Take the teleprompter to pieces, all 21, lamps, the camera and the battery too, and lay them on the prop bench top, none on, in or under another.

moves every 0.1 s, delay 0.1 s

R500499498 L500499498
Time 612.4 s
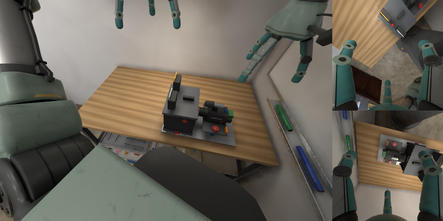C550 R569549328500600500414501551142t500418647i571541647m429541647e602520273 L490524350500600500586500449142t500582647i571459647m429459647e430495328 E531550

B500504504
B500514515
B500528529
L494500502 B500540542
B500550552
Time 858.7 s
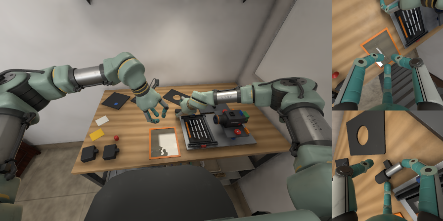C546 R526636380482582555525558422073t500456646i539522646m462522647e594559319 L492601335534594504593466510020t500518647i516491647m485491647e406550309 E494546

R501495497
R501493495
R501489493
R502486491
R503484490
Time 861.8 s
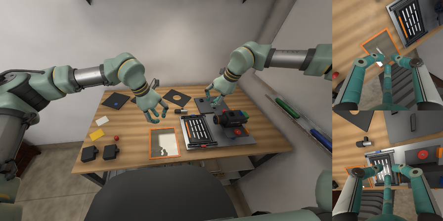C546 R559601361483598514580522445023t500480647i517510646m483509647e615530301 L492601335534594504593466510020t500518647i516491647m485491647e406550309 E494546

R537494486497477492500
R537494487497477492500
R537494488497476492500e508501490
R536494488497476492500
R535494487497477493500e510507490
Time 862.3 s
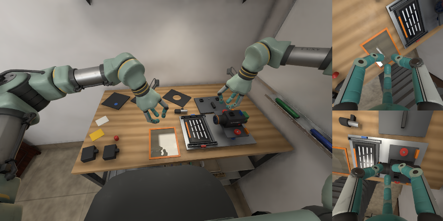C546 R574599356489599506595512472023t500480647i517510646m483510647e620529295 L492601335534594504593466510020t500518647i516491647m485491647e406550309 E494546

R534495487498478493500
R532497487498479494500
R528501489498482494500e508507492
R523505492499485496500
R516509494499490497500
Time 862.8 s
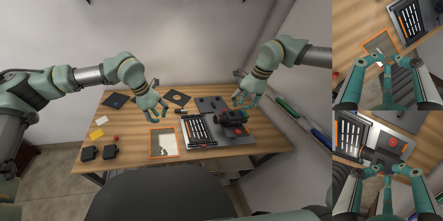C547 R593598351497600501600503500023t500480647i517510646m483510647e630530290 L497600335534594504593466510020t500518647i516491647m485491647e411549309 E494546

R511511496499494498500
R506509497500496499500
R503507497
hold
hold
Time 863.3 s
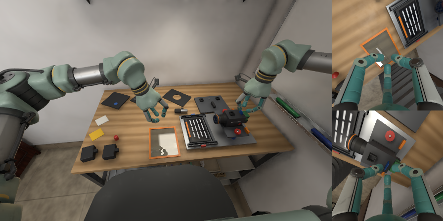C547 R598601350499600500599501510023t500480647i517510646m483510647e632533288 L497600335534594504593466510020t500518647i516491647m485491647e411549309 E494546

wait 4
R498498499
hold
hold
R499499499
R500501499
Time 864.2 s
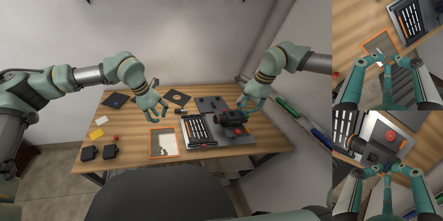C547 R598602350499600500599501510023t500480647i517510646m483510647e632533288 L497600335534594504593466510020t500518647i516491647m485491647e411549309 E494546

R500504499
R500506499
R499508499
R499509499
R499509498
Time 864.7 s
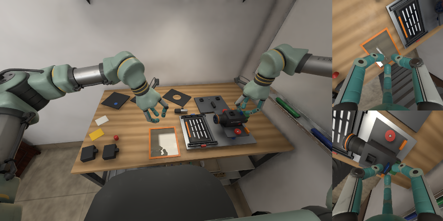C547 R598604350499600500599501510023t500480647i517510646m483510647e632534288 L497600335534594504593466510020t500518647i516491647m485491647e411549309 E494546

R499508498
R499506498
R500504499
hold
hold
